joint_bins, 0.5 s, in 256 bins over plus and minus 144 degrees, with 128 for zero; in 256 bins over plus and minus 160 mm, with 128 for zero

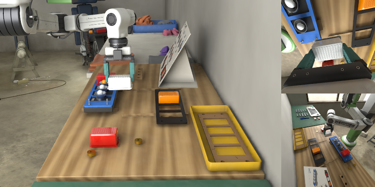R joints -100 78 88 120 -84 -95 60, 609 218 156, 2 -7 -100, 98 18 1, 85. Torso joints 473. Base. Camera 937 -939 533, -20 92 -35, 98 20 -3

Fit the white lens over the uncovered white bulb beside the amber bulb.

114 128 128 124 126 128 146 205 128 128 128 128
